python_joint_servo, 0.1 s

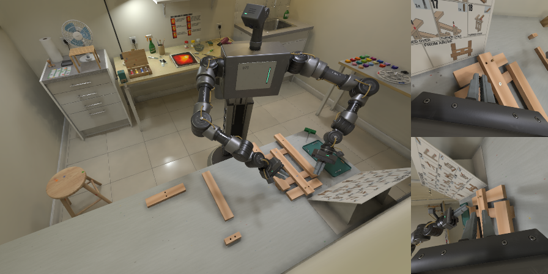R joints 73 16 -92 73 -29 11 -45, 622 66 146, 14 81 -57, 24 -59 -77, 12. L joints 76 57 -112 103 -10 -16 -75, 586 282 84, 58 -43 -69, -36 -90 26, 6. Torso joints 787. Base. Camera 1091 -365 975, -69 5 -73, 9 100 -2
right.servo_j([1.278, 0.284, -1.601, 1.282, -0.511, 0.189, -0.786])
right.gripper.move(0.012)
left.servo_j([1.327, 0.987, -1.961, 1.806, -0.174, -0.273, -1.309])
left.gripper.move(0.006)
torso.move(0.787)
base.move(0.000, 0.000, 0.000)

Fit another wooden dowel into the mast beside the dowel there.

right.gripper.move(0.013)
left.servo_j([1.237, 0.947, -1.953, 1.710, 0.087, -0.154, -1.618])
left.gripper.move(0.000)
